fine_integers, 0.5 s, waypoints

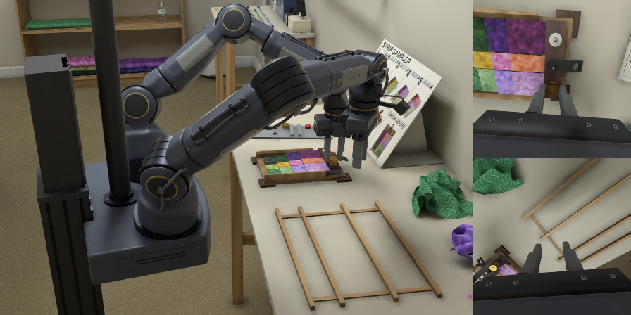R 510 -214 1016, 0 0 -100, -66 -75 0, 37. L 564 22 908, 0 0 -100, 98 -21 0, 24. Base. Camera -131 -1337 1629, 26 86 -43, 95 -30 -1
51027,-21413,101574,-29361,11113,-36,3704,56382,2247,90800,24456,19720,-5,2391,0,0,0

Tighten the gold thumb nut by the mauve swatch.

51025,-21414,101576,-29366,11114,-40,3704,56390,2190,90834,27146,15826,-8,3929,-2,1,-1
